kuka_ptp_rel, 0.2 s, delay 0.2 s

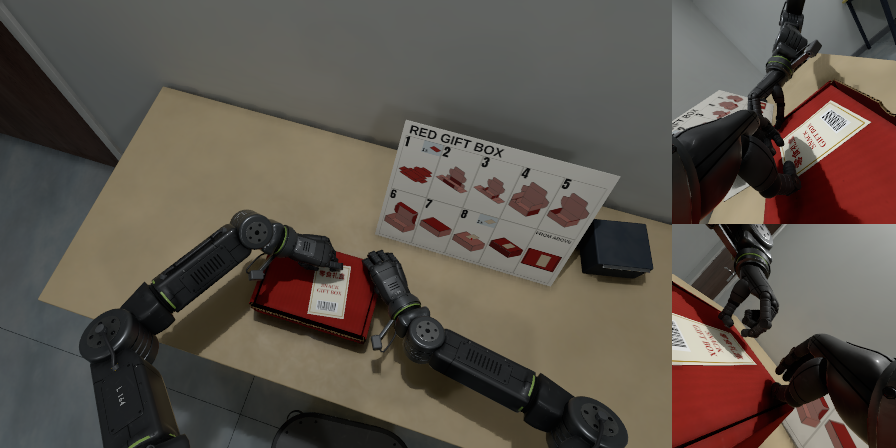R joints 49 34 -83 108 162 38 -102, 523 34 92, 49 37 -79, 63 47 61, 11, tips 13 29 103, 18 53 105, 3 53 105, -10 54 102, -23 55 92. L joints 50 47 -60 89 110 -59 -65, 502 127 90, 2 -27 -96, -5 96 -27, 13, tips 14 -21 91, 14 -58 92, 5 -37 62, -8 -34 56, -18 -32 50. Torso joints 709. Base. Camera 220 43 1027, 38 8 -92, 21 -98 0

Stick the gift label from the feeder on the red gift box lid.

R: GRIP(41.1)
L: PTP_REL {A1 2.31, A2 -0.44, A3 -2.16, A4 0.82, A5 -4.41, A6 -1.53, A7 4.14}
L: GRIP(13.4)
